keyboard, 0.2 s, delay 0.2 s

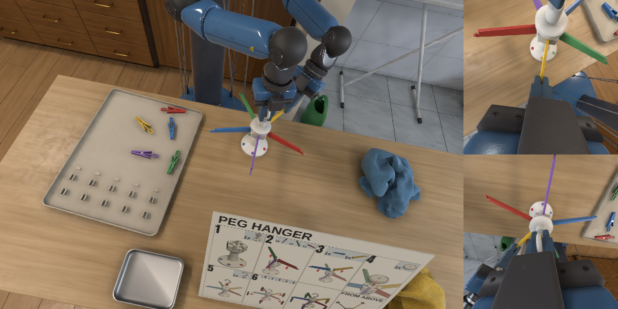R 142 562 406, 1 100 0, -99 1 -14, 11. L 229 630 486, -40 84 -37, -67 1 74, 4. Camera 1556, 8 89 45, 100 -9 0

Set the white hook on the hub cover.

R> a1 w1 e23 x11 L> x4
